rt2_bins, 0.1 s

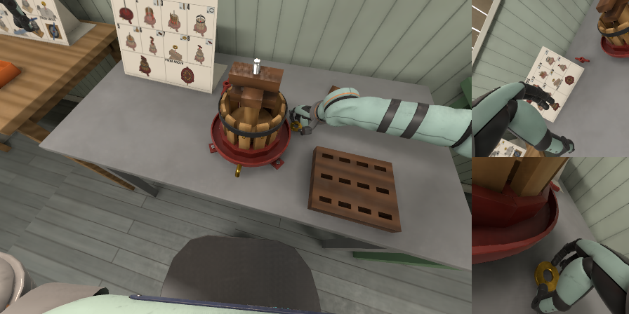R 574 -171 13, -2 -1 -100, 91 41 -2, 21, tips 14 16 91, 14 62 91, 6 38 53. L 442 384 366, 8 18 -98, -93 38 0, 60, tips 12 -3 105, 20 -76 106, 6 -75 106. Base. Camera 185 6 500, 46 5 -88, 7 -100 -2

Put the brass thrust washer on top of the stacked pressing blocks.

0 128 128 132 128 128 128 234 128 128 128 128 128 128 128 128 128 128 128 128 128 128 128 63 128 128 128 128 128 128 128 128 128 128 128 128
